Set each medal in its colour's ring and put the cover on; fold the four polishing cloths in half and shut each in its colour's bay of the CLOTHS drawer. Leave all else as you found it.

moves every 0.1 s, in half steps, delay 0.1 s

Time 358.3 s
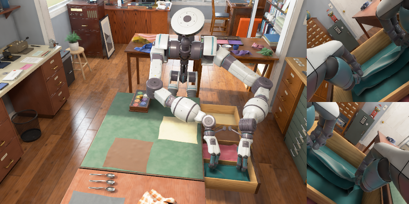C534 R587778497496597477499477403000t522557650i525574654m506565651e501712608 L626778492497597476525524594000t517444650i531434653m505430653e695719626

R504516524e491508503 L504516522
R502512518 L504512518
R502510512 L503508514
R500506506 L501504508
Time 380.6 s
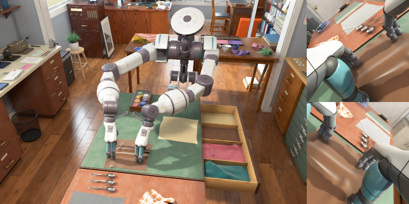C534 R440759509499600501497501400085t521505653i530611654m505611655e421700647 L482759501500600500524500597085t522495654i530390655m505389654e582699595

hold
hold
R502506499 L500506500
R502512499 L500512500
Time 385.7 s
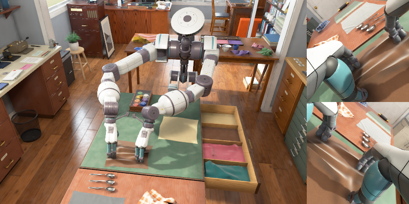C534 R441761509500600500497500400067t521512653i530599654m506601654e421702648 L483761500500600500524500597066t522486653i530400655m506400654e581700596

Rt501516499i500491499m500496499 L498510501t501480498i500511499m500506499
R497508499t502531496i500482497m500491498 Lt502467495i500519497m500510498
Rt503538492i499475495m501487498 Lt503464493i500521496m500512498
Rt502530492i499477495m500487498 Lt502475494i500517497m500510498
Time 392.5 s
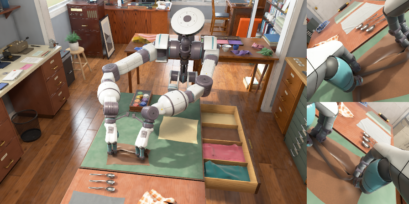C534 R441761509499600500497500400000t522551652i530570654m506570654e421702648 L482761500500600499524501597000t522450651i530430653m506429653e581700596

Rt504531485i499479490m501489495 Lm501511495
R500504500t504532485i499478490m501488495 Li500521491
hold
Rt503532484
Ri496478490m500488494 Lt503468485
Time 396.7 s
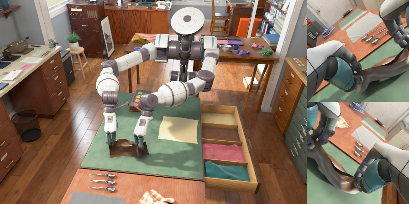C534 R442741508499600500497499400000t519551652i525570654m506568654e421693647 L481740501500600499524501597000t523449651i532430654m507429654e582689594

R502450499498500501500 L499456504
R501452502 L497456503498500501500
R498456501 L496456501e504472501
R500462500499500498500 L499462503
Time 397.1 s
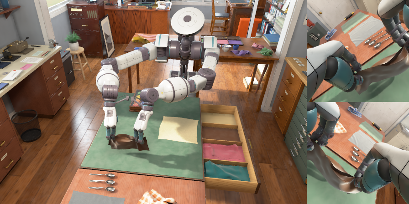C534 R442730508499600498497498400000t519551652i525570654m506568654e420689647 L481731502499600498524502597000t523449651i532430654m507429654e583685594

R502466499497500499500 L501466502
R500474500 L500472500499500498500
R498480501 L500476500
R497488499 L500484500498500501500
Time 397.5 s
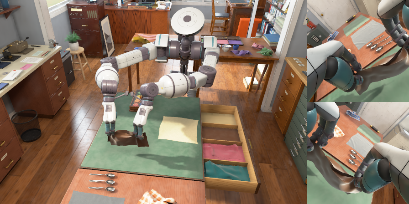C534 R442723508499600497497497400000t519551652i525570654m506568654e420687647 L481723502500600497524503597000t523449651i532430654m507429654e583680594

R497490499 L502488499
L502494499
hold
hold
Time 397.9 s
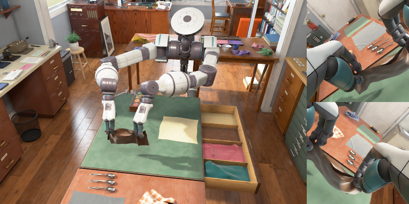C534 R442721508499600497497497400000t519551652i525570654m506568654e420686647 L481721502499600496524504597000t523449651i532430654m507429654e584679594

hold
hold
hold
hold
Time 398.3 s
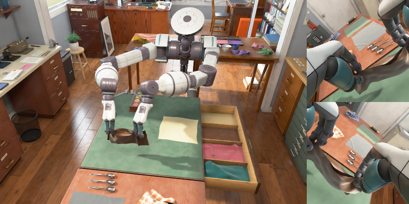C534 R441721508499600497497497400000t519551652i525570654m506568654e420686647 L481721502499600496524504597000t523449651i532430654m507429654e584679594

hold
R510500505 L512500504
R524500508e496494506 L526500508
R540500511498500501500e495492504 L542500511
R551500512 L552500515
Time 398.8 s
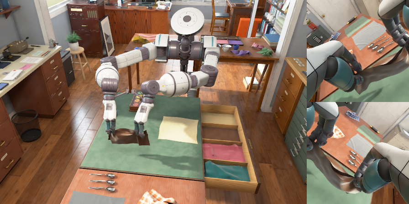C534 R443721509499600497497497400000t519551652i525570654m506568654e420685647 L483721503500600496524504597000t523449651i532430654m507429654e588680593

R558500515 L564500518498500501500
R564500520498500501500 L570500518e589502488
R569498520 L574500518e588500492
R571498521 L575496520500502500500e587500495
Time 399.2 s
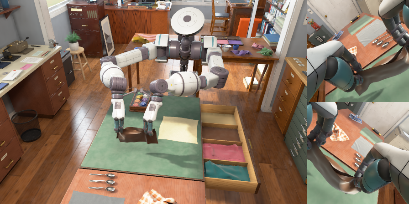C534 R455721512499600495497495400000t519551652i525570654m506568654e419685648 L496721506499600494524506597000t523449651i533430654m507429654e604681590

R573500521499500498500 L573500521e584502498
R571502521 L573502521500500500500
R570500518498500501500 L573500521
R570500518e509496490 L576500522
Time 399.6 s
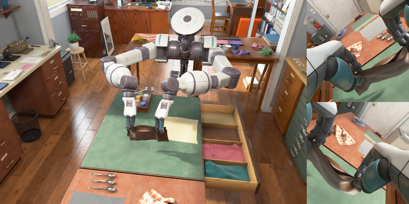C534 R470721516499600494497494400000t519551652i525570654m506568654e420686647 L511720510499600493524507597000t523449651i533430654m507429654e623681589

R571502520e509496490 L575500520500500500500
R571500521499500498500e511498488 L572500517
R573504521e514502485 L570502518
R574502518498498501500e517500481 L570502518499500498500
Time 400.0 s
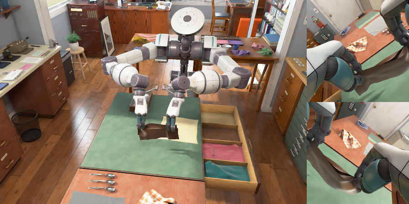C534 R485721520499600493497493400000t519551652i525570654m506568654e422685645 L527721515498600492524509597000t523449651i533430654m507429654e639683591

R576500517e519498481 L572502519
R576498517498500501500e522498477 L575504520500500500500
R572498517e522498477 L573502521
R568502518 L571504520500500500500
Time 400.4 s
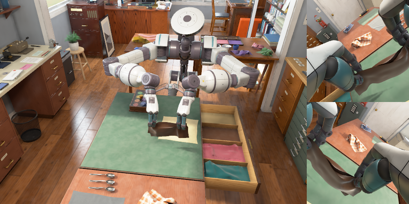C534 R501721524498600491497491400000t519551652i525570654m506568654e426685641 L542721519499600490524510597000t523449651i533430654m507429654e655683596

R567500521500500500500 L571502520e568500529
R567500523498500501500 L571502521498500501500e569498533
R569500526 L572502523e567500533
R572504530 L570504524e565504534
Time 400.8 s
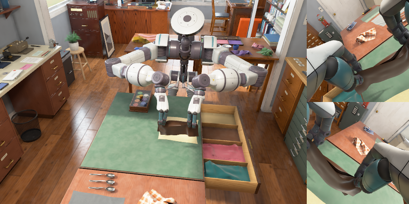C534 R515721528498599490497490401000t519551652i525570654m506568654e430685636 L557721523498599489524511596000t523449651i533430654m507429654e669684602

R573506527498500501500 L570502524500500500500e564504537
R573506525 L569502526e566502542
R571508528 L569506528499500498500
R570506528 L570508530
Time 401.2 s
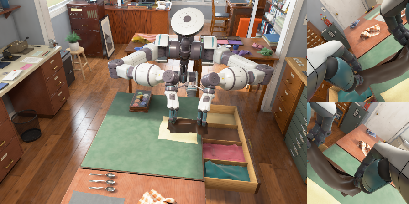C534 R530722534498599489497489401000t519551652i525570654m506568654e436685631 L571722528498599488524512596000t523449651i533430654m507429654e683685610

R570506528498500501500 L568510531500500500500
R569504526e534500475 L570508530498500501500
R569504526e537496474 L571506532m500512495
R570504528e541498473 L573502533
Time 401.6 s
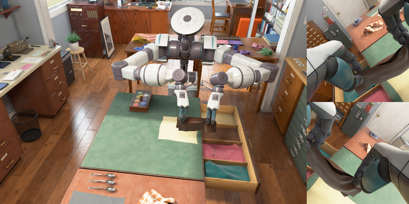C534 R545724540498599487497487401000t519551652i525570654m506568654e444686625 L586724534498599486524514596000t523449651i533430654m507429654e696687620

R568502529498500501500e540500475 L570500530500500500500
R568504529e544500474 L568502529498500501500t503469485i496522491
R566502530498500501500e544498476 L565504528i496522490
R566504530e544500476 L565506528
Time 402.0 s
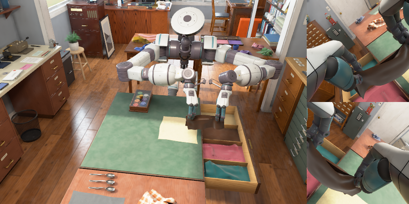C534 R559724546498599486497486401000t519551652i525570654m506568654e453685620 L601724541498599485524515596000t522448651i531430654m506432653e708687632

R565500528498498501500e549498476 L569504528500500500500i501523489m501510495
R565504528e549500476 L571508532t507469485
R569502526498500501500e555500476 L571504532498500501500m501510495
R569506526e562502476 L568504531i504523490
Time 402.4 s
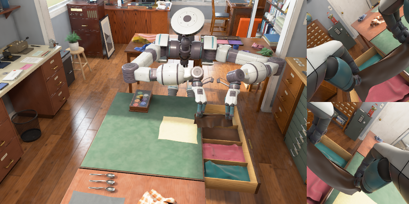C534 R573724552498599485498485401000t519551652i525570654m506568654e463685615 L615725547498599484524516596000t518448651i524430654m505431653e718686646

R569508526498500501500e556502478 L566506525498500501500
R563514529498500501500e553504481 L561516523
R554522526498500501500e548510485 L552526522
R543528521e536514489 L539534520500500500500
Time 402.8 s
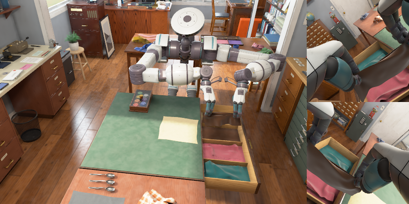C534 R587726557497599484498484401000t519551652i525570654m506568654e475686610 L629727553498598483524517596000t518448651i524430654m505431654e726686660

R532544518e525524493 L525550517
R522554515e522532496 L517558511
R513564512e513536500 L510566509
R505564509e501534502 L505566509
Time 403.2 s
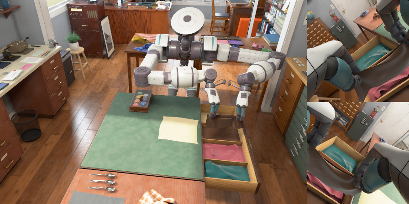C534 R595735561497599483497483401000t519551652i525570654m506568654e482690608 L635736556498598483524517596000t518448651i525430654m505431654e729686668

R501540504499500498500e499520503 L502542506i504524490
hold
hold
hold
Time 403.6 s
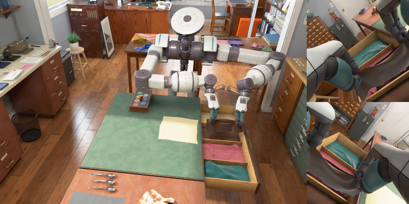C534 R596744562497599483497483401000t519551652i525570654m506568654e482695609 L636746557498598483524517596000t518448651i525430654m505431654e729687669

hold
hold
R497524503 L500528500
R496548506 L501552502
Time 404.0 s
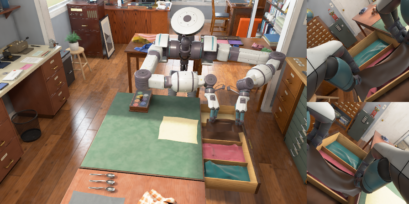C534 R596743562497599483497483401000t519551652i525570654m506568654e482695609 L636745558498598483524517596000t518448651i525430654m505431653e729687669

R498556505 L501558504
R501546502e501520502 L501544502
R503530503 L501532502
R503520503 L499520503
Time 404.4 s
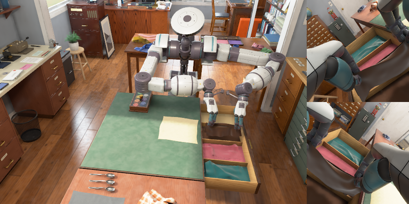C534 R595753563497599483497483401000t519551652i525570654m506568654e482701610 L636756558498599483524517596000t519448651i525430654m505432653e729689669

L499510503
hold
R500500500
hold
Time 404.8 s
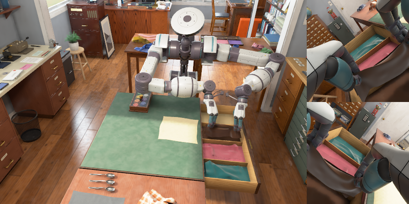C534 R595756564497599483497483401000t519551652i525570654m506568654e482702610 L636758558498598483524517596000t519448651i525430654m505432653e729690669

hold
hold
hold
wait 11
R502510499 L500510500
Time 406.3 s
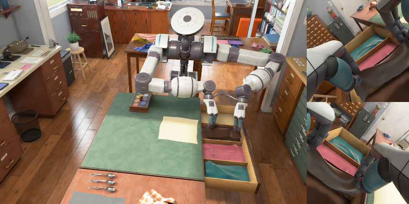C534 R595756564497599483497483401000t519551652i525570654m506568654e482702610 L636758558498598483524517596000t519448651i525430654m505432653e729690669

R504522499 L500522500
R506528498 L500530500
R505526496 L500528500
R503526497e506508500 L500528500
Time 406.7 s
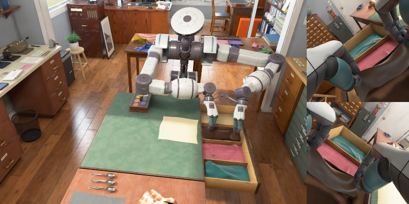C534 R596760563497599483497483401000t519551652i525570654m506568654e483704610 L636763558498598483524517596000t519448651i525430654m505432653e729691668

R503528497 L500528500
R504526501 L501528497
R505522507 L503528497
R503516514 L501528497e497500492
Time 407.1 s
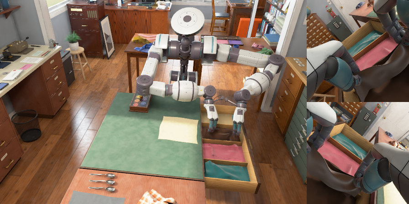C534 R597766563497599483497483401000t519551652i525570654m506568654e484707610 L636769558498598483524517596000t519448651i525430654m505432653e728693667

R503512520 L502526499
R502512523 L502522506
R502512525498500501500 L503522514
R503512527 L503516520
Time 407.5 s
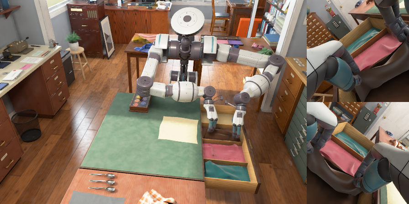C534 R598768567498599483497483401000t519551652i525570654m506568654e484709611 L637774558498598483524517596000t519448651i525430654m505432653e728693666

R504510528500502500500e506504500 L504512524
R501510527500502500500 L503506527498502501500
R500508525 L503504527
R500512525501502502500 L504502528
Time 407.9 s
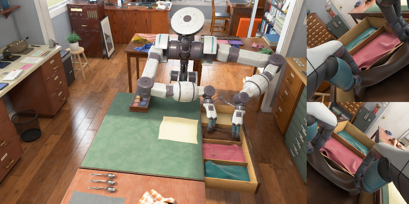C534 R598770573497598482497482402000t519551652i525570654m506568654e485711611 L637776563497598482524518595000t519448651i525430654m505432653e729693669

R502512523 L504500528
R504514524498502501500 L504500528500502500500
R503512527e506508500 L504502528
R502510529e506506500 L504502528498502501500t507468485
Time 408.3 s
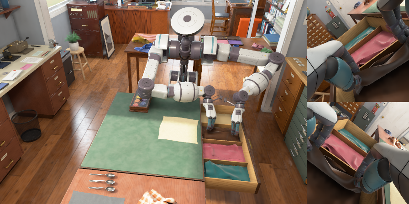C534 R598773578497598482495481402000t519551652i525570654m506568654e486714611 L638776569497598481525519595000t519448651i525430654m505432653e731692674

R500506525498502501500e506506500 L502502529498502501500
R503506527e511508500 L502502529498502501500
R504506528498502501500e513508500 L502504529498504501500m501511495
R503506527 L502502529
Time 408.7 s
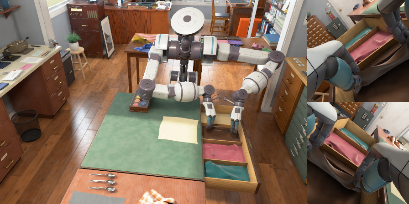C534 R599774584497598480494480402000t519551652i525570654m506568654e487715611 L638777575497598480526520594000t519448651i525430654m505431654e732690679

R503506527498504501500 L502502529500502500500
R504504522 L500502523498502501500t507467484
R504504518 L502502518
L503502509500502500500
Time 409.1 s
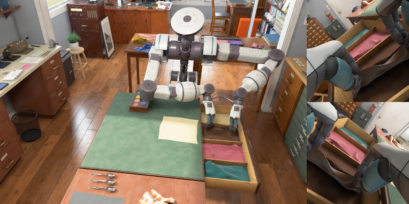C534 R600775589496598479492479403000t519551652i525570654m506568654e490718611 L639777581496598479528522593000t518448651i525430654m505432654e733688683

hold
R500500500
hold
hold
hold
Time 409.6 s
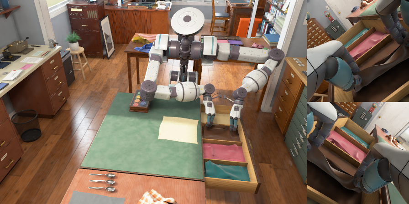C534 R600776589496598479492479403000t519551652i525570654m506568654e490718612 L639777582496598479529521593000t518448651i525430654m505432654e734688684

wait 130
R502506506 L500508506
R502514512498500501500 L500516513498500501500
R503518516 L503520516
R503518514e507506502 L506520517
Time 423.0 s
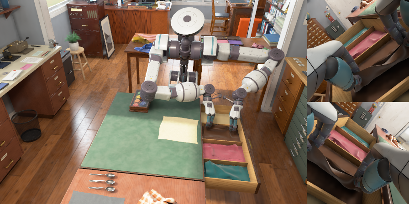C534 R600777591496598479492479403000t519551652i525570654m506568654e491719612 L639779583496597478529522593000t519448651i525430654m505432654e734688685

R500520513e504504501 L503520514
R497522510 L500518511500498500500
R498520507500498500500 L499516509
R499514504 L500514506
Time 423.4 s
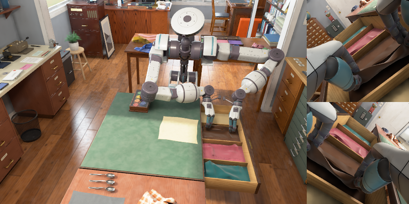C534 R600782593495598478493478403000t519551652i525570654m506568654e492721612 L640783586496597478528522593000t519448651i525430654m505432654e734688685

R499508504 L499510504
hold
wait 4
Lt506475489i504519492m501507496
Lt504496497i504505497m501497499
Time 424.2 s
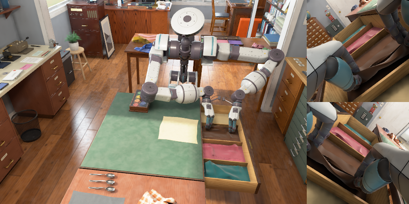C534 R600783594496598478493478403000t519551652i525570654m506568654e491722613 L640785587496597478528522593000t519448651i525430654m505432654e734688685

Lt502514501i503492500m501488500
Lt501518502i501489500m500486501
Lt500520503i501487502m500489502
Lt500509501i500494501m500496501
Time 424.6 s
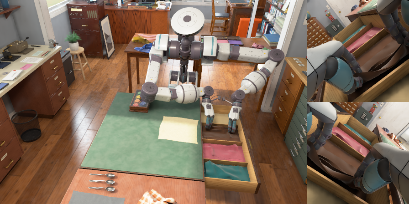C534 R600783594496598478493478403000t519551652i525570654m506568654e491722613 L640785587496597478528522593014t522457652i530424654m506422653e734688685

Lt500502500
Li500501500
L501498502
L501496502
L501494502
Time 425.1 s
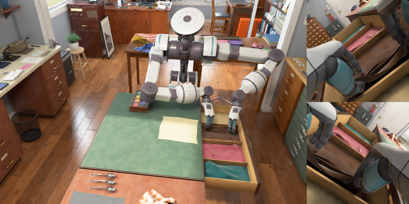C534 R600783594496598478493478403000t519551652i525570654m506568654e491722613 L640785587496597478528522593027t522466653i530418655m506418654e734688685

L501492502
L501488504
L502482506
L502474506
